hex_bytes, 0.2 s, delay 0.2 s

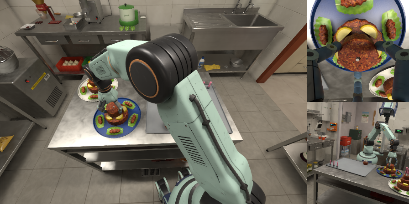R -221 541 389, 0 100 0, -84 0 54, 77, tips 0 -45 146, 40 23 147, -41 24 147. Base. Head -20 52. Camera 1497, 0 78 62, 100 0 0

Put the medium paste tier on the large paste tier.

7FA80281980080080090A800800800800800800800800800800800800800800
